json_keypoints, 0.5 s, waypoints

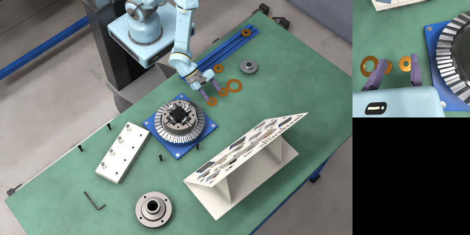R 565 -75 62, 80 3 -60, 3 -100 0, 54. Base. Camera 1175 -712 1453, -39 30 -87, 66 75 -4
{"arm": {"points": [468.9, -78.5, 134.2, 563.5, -38.4, 61.9, 565.8, -112.4, 61.9]}, "base": [0.0, 0.0, 0.000]}

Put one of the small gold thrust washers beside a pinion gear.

{"arm": {"points": [465.9, -79.2, 84.8, 560.7, -38.7, 13.0, 563.3, -112.6, 12.9]}, "base": [0.0, 0.1, 0.000]}
